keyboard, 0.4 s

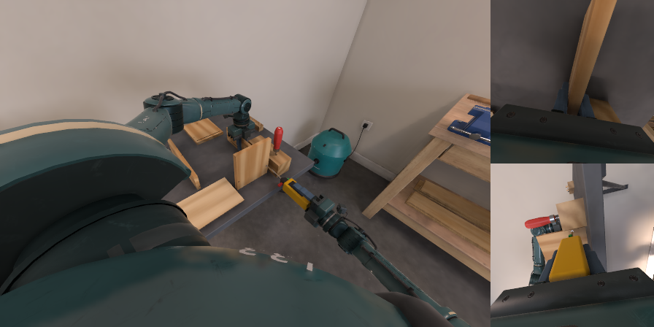R 175 499 353, -59 0 81, 2 100 1, 42. L -17 517 612, -1 100 1, 80 0 60, 15. Base. Head 43 46. Camera 546, 0 72 70, 100 0 0

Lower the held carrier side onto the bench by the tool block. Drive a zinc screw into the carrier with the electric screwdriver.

R> a1 r3 s1 x10 L> x15
